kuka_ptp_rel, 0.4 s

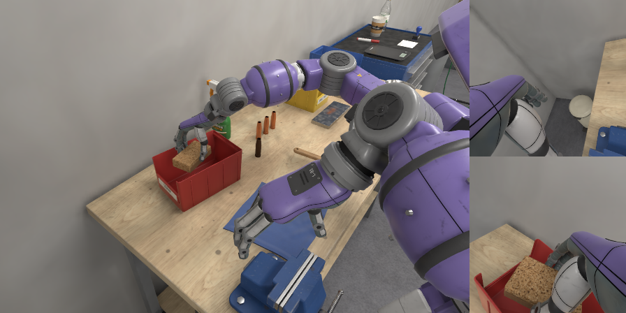R joints -39 116 58 82 -102 51 -116, 619 -424 147, 14 20 -97, 83 -56 0, 57, tips 15 9 124, 21 80 125, 4 80 125, -13 80 121. L joints 144 28 -81 108 85 -97 79, 465 22 327, 0 0 -100, -100 0 0, 96, tips 15 12 123, 21 -106 124, 4 -106 125, -13 -107 122. Torso joints 440. Camera 564 301 698, -8 -78 -62, -99 10 0

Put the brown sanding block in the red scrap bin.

R: PTP_REL {A1 -8.64, A2 0.89, A3 -2.22, A4 -0.76, A5 -6.34, A6 -9.25, A7 6.98}
R: GRIP(42.0)
L: PTP_REL {A1 0.10, A2 -0.02, A3 0.06, A4 -0.05, A5 0.05, A6 -0.07, A7 -0.02}
